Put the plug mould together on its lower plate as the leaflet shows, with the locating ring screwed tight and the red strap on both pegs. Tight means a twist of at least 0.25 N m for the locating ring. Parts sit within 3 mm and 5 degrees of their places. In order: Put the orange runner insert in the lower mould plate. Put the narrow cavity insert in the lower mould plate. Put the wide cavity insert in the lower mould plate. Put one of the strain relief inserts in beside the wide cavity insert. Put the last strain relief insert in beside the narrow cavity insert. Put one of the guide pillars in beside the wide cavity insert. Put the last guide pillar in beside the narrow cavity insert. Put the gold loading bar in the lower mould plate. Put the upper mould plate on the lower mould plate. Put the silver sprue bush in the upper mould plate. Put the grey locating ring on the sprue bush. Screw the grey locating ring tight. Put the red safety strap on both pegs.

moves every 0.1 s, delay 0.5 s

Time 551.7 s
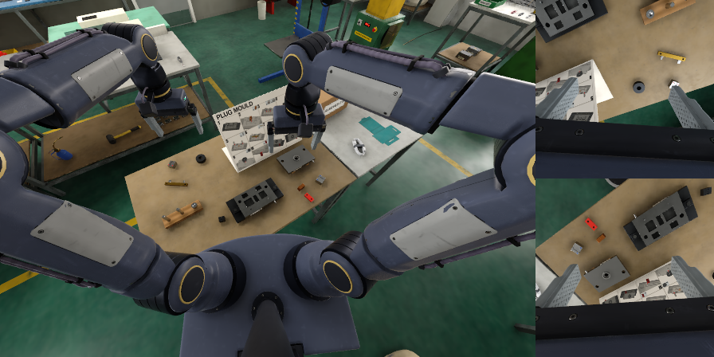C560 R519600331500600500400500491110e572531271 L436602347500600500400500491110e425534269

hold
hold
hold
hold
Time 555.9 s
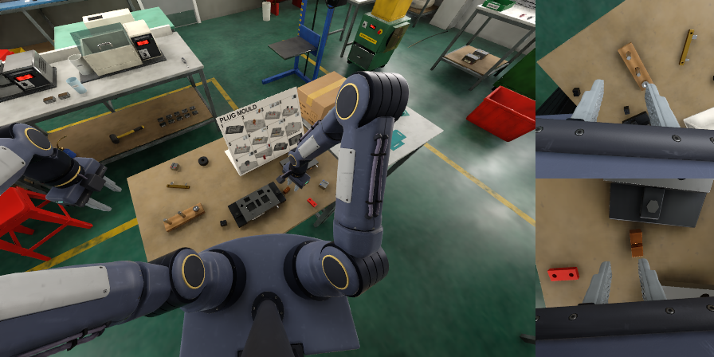C560 R528685344500600500431500573032e545554320 L390620300500600500506500600050e425532236

hold
hold
R501499500501500500477
hold
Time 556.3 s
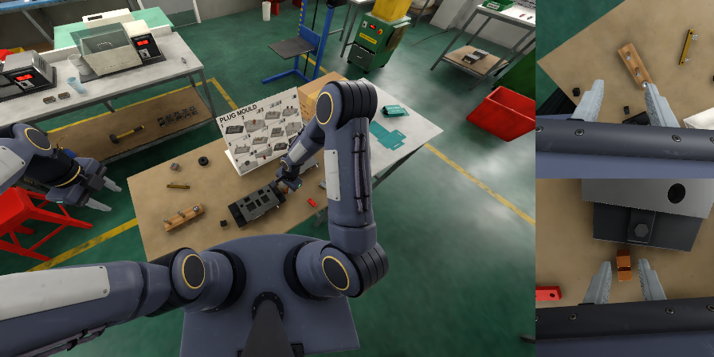C560 R525693344500600499430500571032e540560324 L390620300500600500506500600050e425532236

hold
hold
hold
hold
R501497499
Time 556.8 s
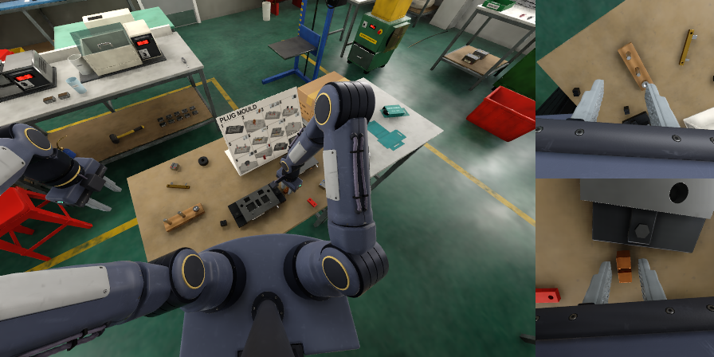C560 R525693344500600500430500571032e540560324 L390620300500600500506500600050e425532236

R501486499
R500474498500499500500e513481486
R495463495500493500500
R489461492500486500500
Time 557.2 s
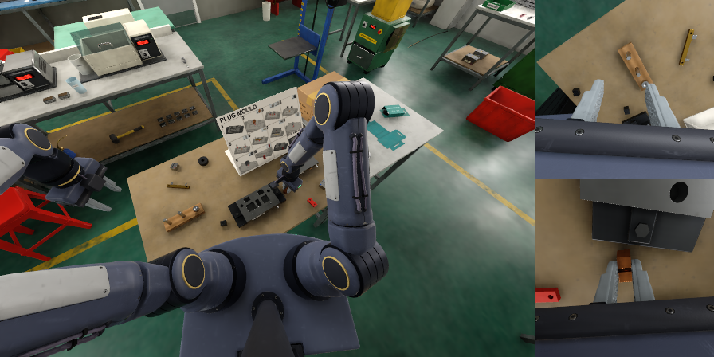C560 R525693344500600500430500571016e540560324 L390620300500600500506500600050e425532236

R480470488500477500500
R473482483499469500500
R470492482500467500500
R469497483500466500500 L501499499
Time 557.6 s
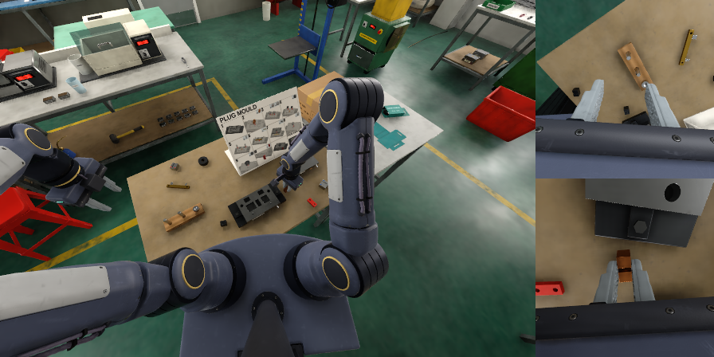C560 R524683343500600500427500568016e544553318 L390620300500600500506500600050e425532236

R469499483500465500500
R470500483500466500500
R469501483500465500500
R471502484500467500500
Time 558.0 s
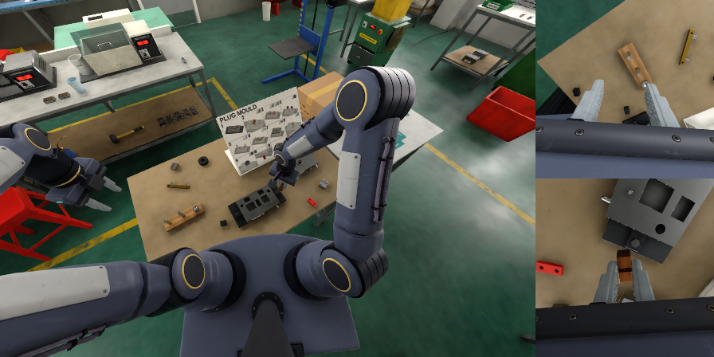C560 R515674338500600500407500538016e544547312 L390620300500600500506500600050e425532236

R475509487500472501500
R481516490500479501500e485515512
R490517494500488500500
R498513498
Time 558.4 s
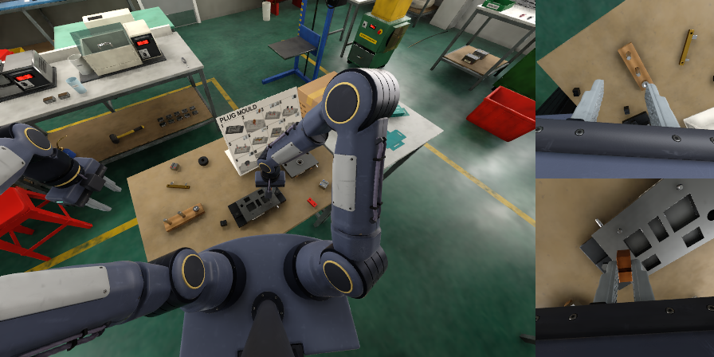C560 R499674330500600500402500478016e537549313 L390620300500600500506500600050e425532236

R501507499
hold
hold
hold
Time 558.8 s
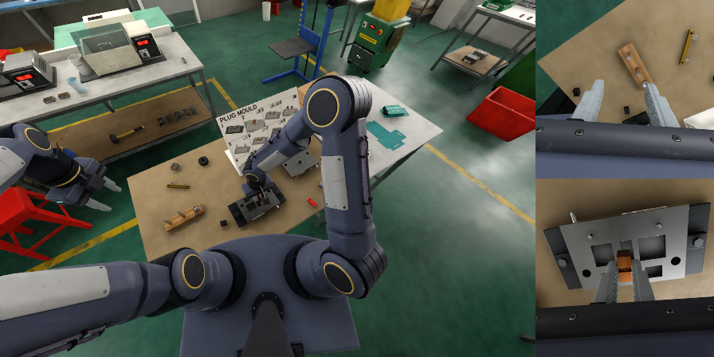C560 R490680326500600500415500448016e530555317 L390621300500600500506500600050e425532236

hold
R502500500
hold
R502499499
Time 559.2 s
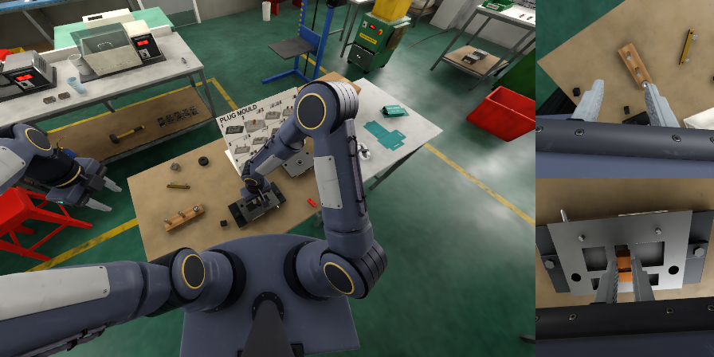C560 R490682326500600500415500448016e529556318 L390621300500600500506500600050e425532236

hold
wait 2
R502501499
R504503498
R503504498
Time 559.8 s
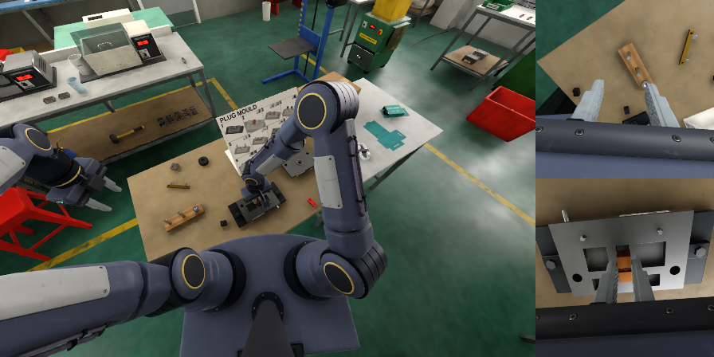C560 R491682326500600500415500448016e529556318 L390621300500600500506500600050e425532236

R501503498
R500503499
R501505499
R501507499
R501507499
